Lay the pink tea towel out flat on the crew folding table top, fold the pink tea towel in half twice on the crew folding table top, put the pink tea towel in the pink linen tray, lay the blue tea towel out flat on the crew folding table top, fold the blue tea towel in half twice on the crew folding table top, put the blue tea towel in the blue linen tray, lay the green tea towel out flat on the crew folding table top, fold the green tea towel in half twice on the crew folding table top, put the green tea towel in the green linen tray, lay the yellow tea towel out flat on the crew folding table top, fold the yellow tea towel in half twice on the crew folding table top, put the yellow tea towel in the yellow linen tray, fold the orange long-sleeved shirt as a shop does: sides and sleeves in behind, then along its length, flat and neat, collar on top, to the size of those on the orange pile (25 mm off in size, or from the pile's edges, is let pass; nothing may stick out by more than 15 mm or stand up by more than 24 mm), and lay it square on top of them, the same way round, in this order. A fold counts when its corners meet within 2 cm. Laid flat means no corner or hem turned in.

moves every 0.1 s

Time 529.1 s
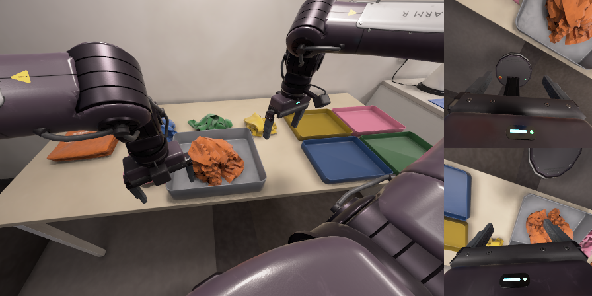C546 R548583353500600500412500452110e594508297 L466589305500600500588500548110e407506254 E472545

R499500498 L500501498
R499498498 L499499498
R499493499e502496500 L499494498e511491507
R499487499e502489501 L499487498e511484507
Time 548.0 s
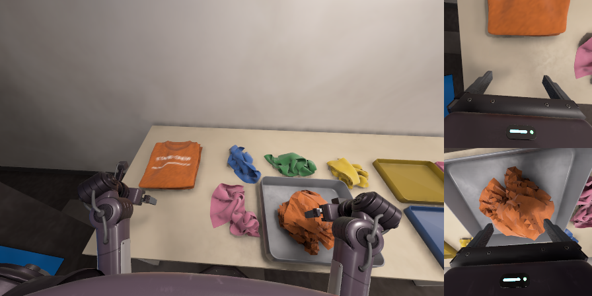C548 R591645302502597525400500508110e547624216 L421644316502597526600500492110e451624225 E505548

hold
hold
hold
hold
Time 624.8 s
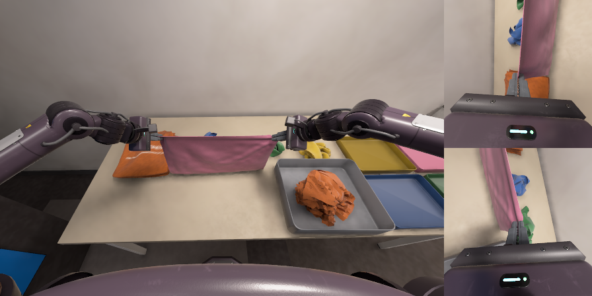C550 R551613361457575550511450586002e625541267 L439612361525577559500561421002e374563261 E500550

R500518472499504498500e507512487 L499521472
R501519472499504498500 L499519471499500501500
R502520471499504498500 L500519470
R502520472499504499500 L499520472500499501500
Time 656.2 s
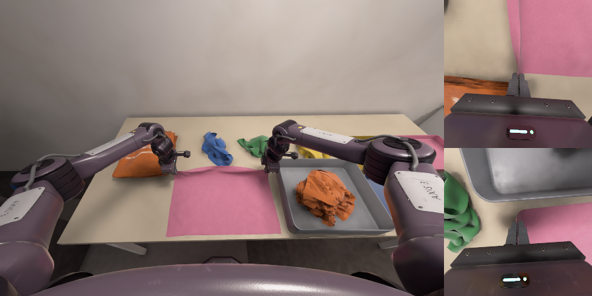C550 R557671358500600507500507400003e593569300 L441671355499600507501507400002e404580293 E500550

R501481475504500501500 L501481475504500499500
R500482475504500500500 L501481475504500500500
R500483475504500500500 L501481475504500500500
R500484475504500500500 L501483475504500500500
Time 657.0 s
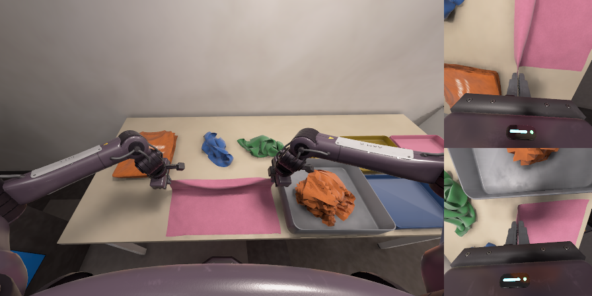C550 R557655337500598520500520402003e613561286 L442655334500598519501519402002e386574277 E500550

R501495474504500500500 L502495475504500500500
R500502473504500500500e511497486 L501501474504500500500
R501509473505500500500 L501509473504500500500
R502514474505500500500 L502514474505500500500
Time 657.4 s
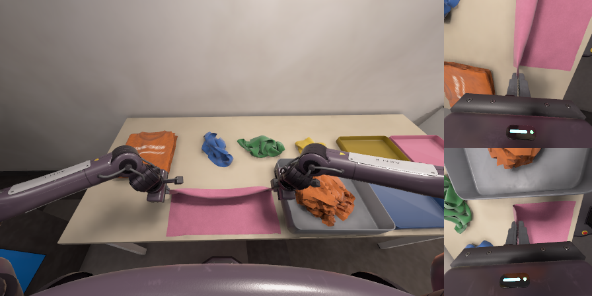C550 R558657326501596526500526404003e619561278 L443657323499597526501526403002e381573270 E500550

R503516473504500501500 L502515474505500500500
R502516474504500501500 L501515474505500500500
R502517475505500500500 L502516475504500500500
R501518476505500500500 L502518476504501499500
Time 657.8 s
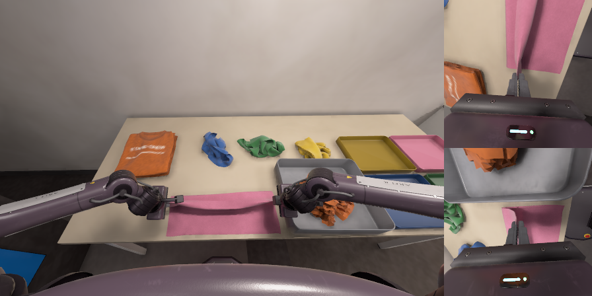C550 R558664315500595533500533405003e623563271 L444663313499595532501532405002e377574262 E500550

R500519478504499500500 L501519478504501499500
R499519479504499500500 L500519479504500500500
R499519479504500500500 L501519479504500500500
R501518480504500500500 L501518479504500500500
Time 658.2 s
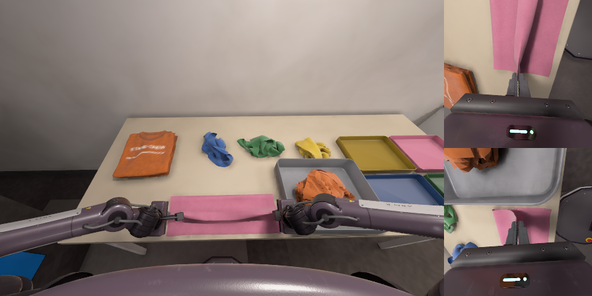C550 R558672307500593538500538407003e625566266 L444671304499593537500537407002e375574256 E500550

R501518482503500501500e502503495 L501517481504500500500
R500517483503500501500e500503498 L501516484503500499500
R500515488503500500500 L501515488503500499500
R501514490 L501514492502500500500
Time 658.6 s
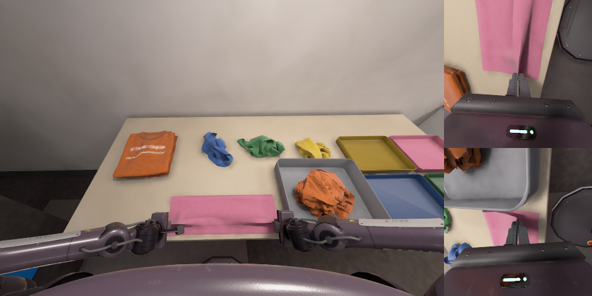C550 R559679301500591541500541409003e624569265 L444678298500591540500540409002e375575253 E500550

R501513493501500500500e500507495 L501513494
R500511495e500507494 L501511495501500500500
R501508496501500500500 L500508495
R500505497 L499505497501500500500
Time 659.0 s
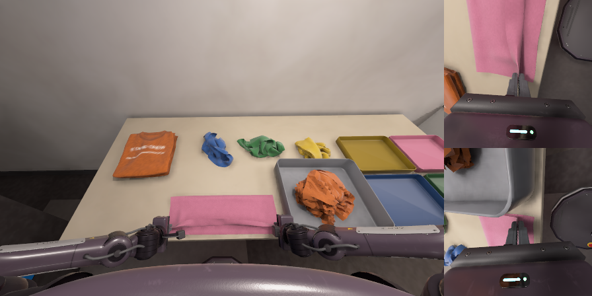C550 R559683299500591542500542409003e624572264 L444682296500591541500541409002e376578253 E500550

R500503498 L499503498
hold
hold
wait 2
R500501501 L501501500
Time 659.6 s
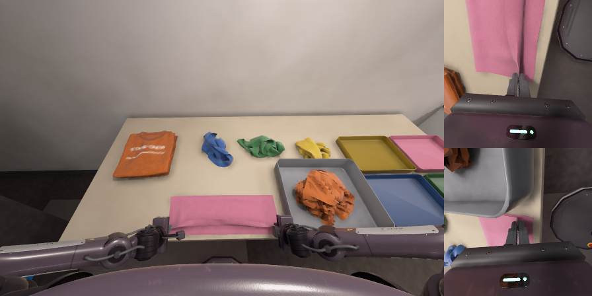C550 R559683299500591542500542409003e624572264 L444682296500591542500542409002e376578253 E500550

hold
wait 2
L500501499
R500501499
R500501499499500500500 L500502499498500500500
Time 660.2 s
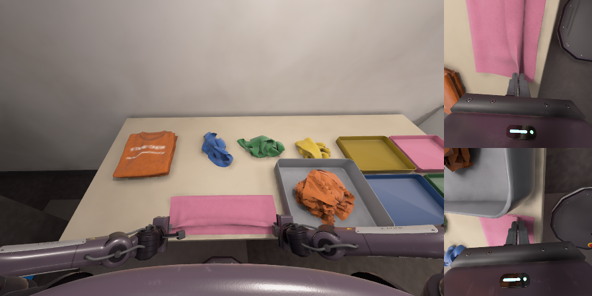C550 R559683299500591542500542409003e623572264 L444682296500591542500542409002e376578253 E500550

R500502499495500500500 L500502499495500500500
R500502499491500500500 L500502499492500500500
R500501499489500500500 L500502499489500500500
R500501499488500500500 L499502498487500500500
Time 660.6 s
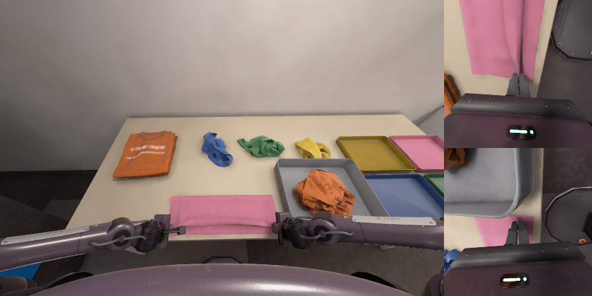C550 R559684299500595532500532405003e623572266 L445683296500595531500531405002e377579255 E500550

R500502498487500500514 L497501498486500500515
R500502498486500500513 L498501497486500500513
R501501498486500500539 L498502498487499500539
R500502499487500499500 L500503499487499500500
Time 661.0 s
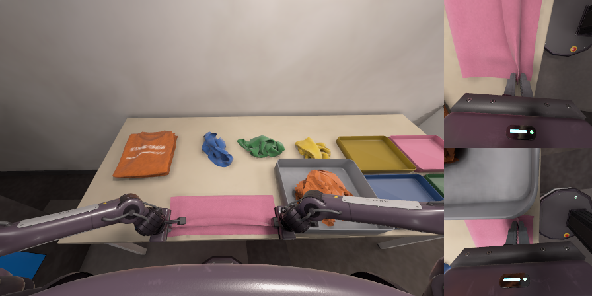C550 R559684299499599512500512401003e620573271 L444683295500599512501512401017e380581260 E500550

R500502499489500499540 L500502499489500501529e509505518
R500501499493500500535 L500501498493500501500
R500501499496500500500 L500500499496500500500
hold
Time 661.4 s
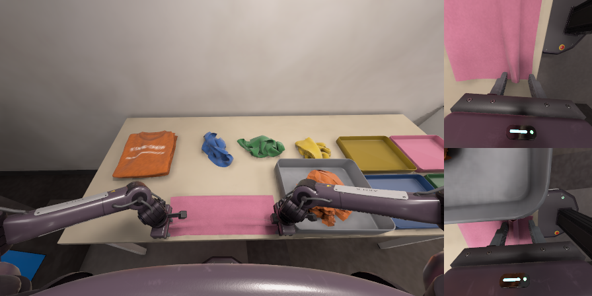C550 R559684298500600500500500400046e617574275 L444683295500600500501500400046e383583265 E500550

hold
L499502499
hold
hold
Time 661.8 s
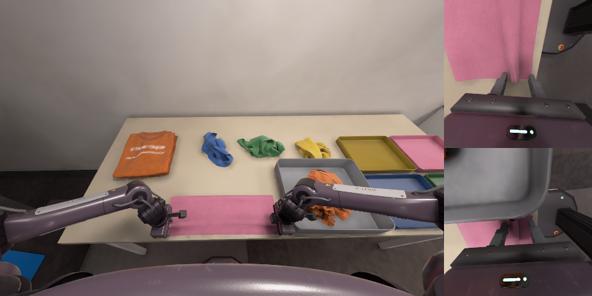C550 R559684298500600500501500400046e617574275 L444683296500600500501500400046e383583265 E500550

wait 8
R500501500
R500502502 L501503500
R501503504 L501505502
R501504505 L500506503
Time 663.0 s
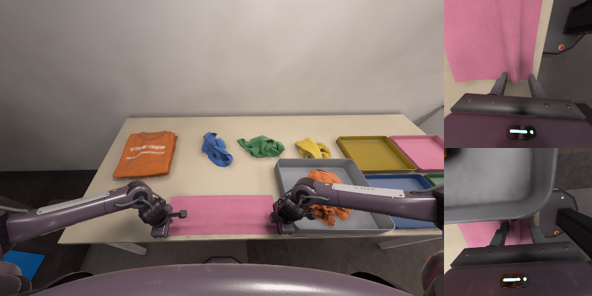C550 R559685299500600500501500400046e617574276 L444684296500600500501500400046e383584266 E500550

R501503505 L500505503
R500502503
L501502500
hold
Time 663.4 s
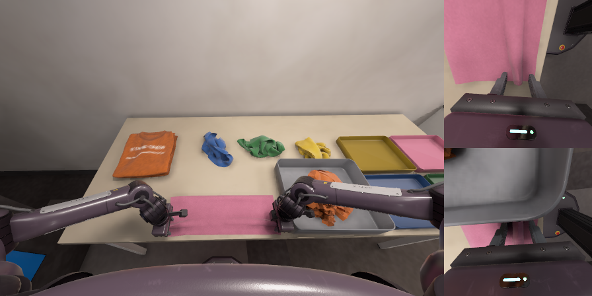C550 R559685301500600500501500400046e616574276 L444685297500600500501500400046e384584266 E500550

L500501499
hold
R501501499500500500492 L500501499500500500492
hold
hold
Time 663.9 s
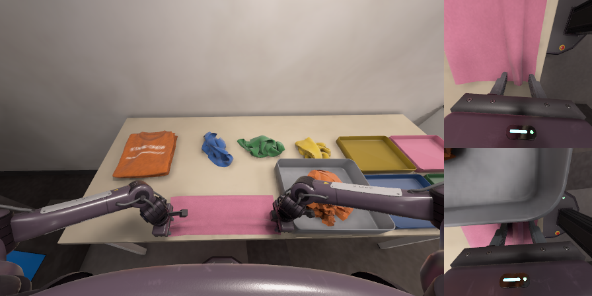C550 R559685301500600500501500400046e616574276 L444685297500600500501500400046e384584266 E500550

hold
R500501499500500500493 L499501499500500500493
hold
hold
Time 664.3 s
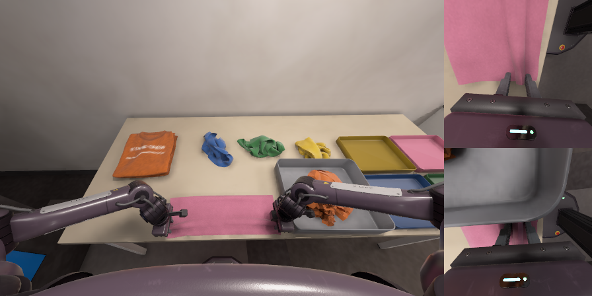C550 R559685301500600500501500400031e616574276 L444685297500600500501500400031e384584266 E500550

R499501500500500500492 L500501499500500500490
L500501499500500500490
R500500499
hold
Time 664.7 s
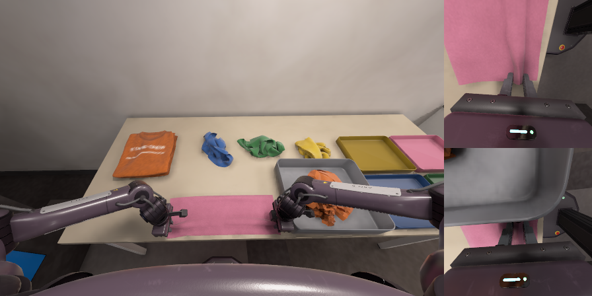C550 R559685301500600500501500400023e616575277 L444685297500600500501500400021e384584266 E500550

hold
R500501500500500500490 L500501500500500500494
R500501500500500500490
L500501500500500500494
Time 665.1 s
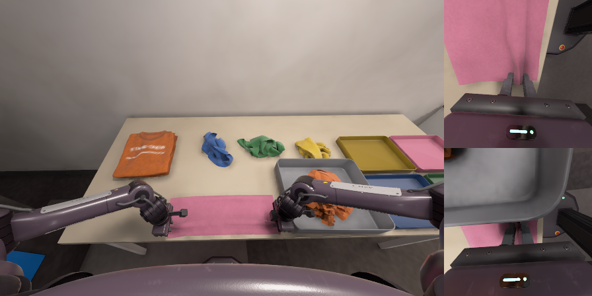C550 R559685301500600500501500400013e616574277 L444685297500600499501499400021e384584266 E500550

R500501499 L500501499
hold
hold
R500501499501500500495 L500501499500500500493
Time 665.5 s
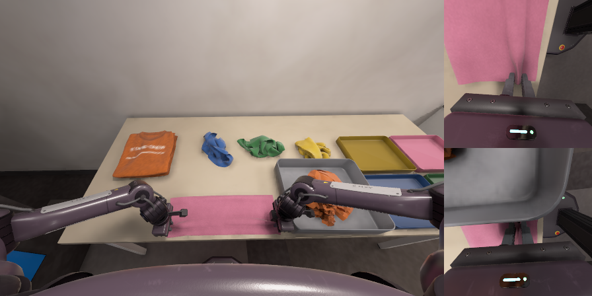C550 R559685301500600500501500400013e616574277 L444685297500600499501499400015e384584266 E500550

hold
hold
hold
R500501499500500500495 L500501499500500500495
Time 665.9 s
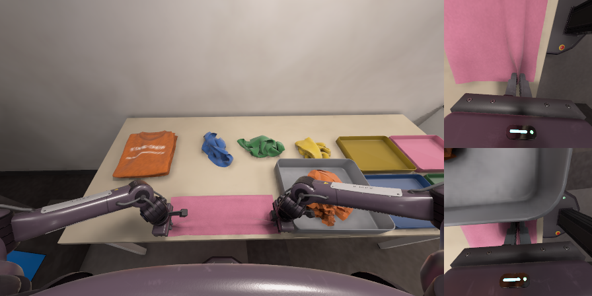C550 R559685301500600501501501400007e616574276 L444685297500600499501499400006e384584266 E500550

hold
hold
hold
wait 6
R501501499 L500499500
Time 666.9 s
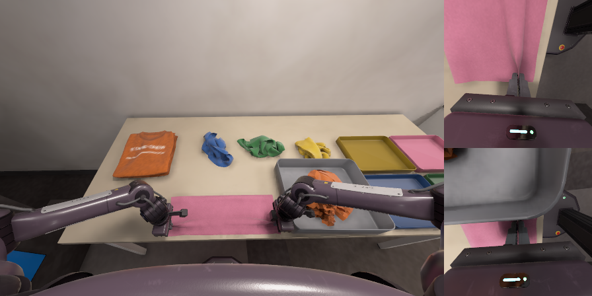C550 R559685301500600501501501400003e617574276 L444685297500600499501499400002e384584266 E500550

R500499500 L500496501
R500494502 L500492503
R500489504 L500488504
R499485507e501490505 L500484507
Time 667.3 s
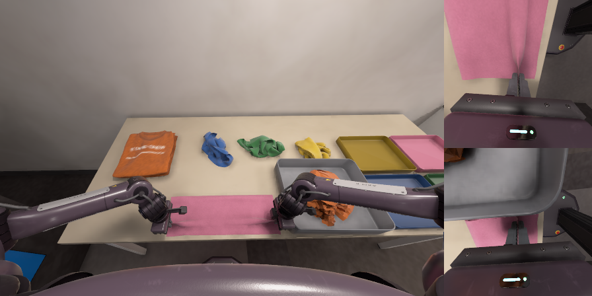C550 R559681303500600501501501400003e617573276 L444681299500600499501499400002e383583267 E500550

R499483510 L500482510
R498481516 L499482515
R498480520 L499481520
R498479524 L499480523
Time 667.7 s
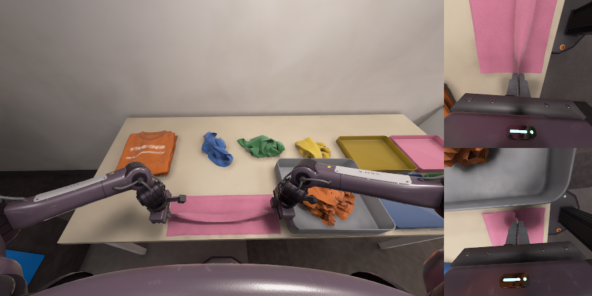C550 R558672310500600500501500400003e617569279 L444672306500600499501499400002e384581270 E500550

R499479524 L499480524e504488516
R499479524 L499480525e504482520
R499480524 L499481525e504480521
R500481525 L499481525e505479520
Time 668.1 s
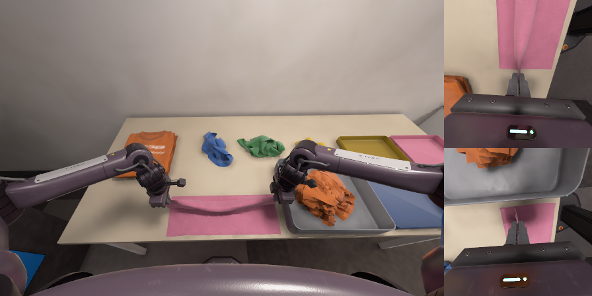C550 R558662321500600500501500400003e615565283 L443663318500600499501499400002e385574277 E500550

R500482526 L499481526e507478520
R499483526 L499482527e508477520
R499486526 L499484527e509479519
R499493527 L499492527e511483518
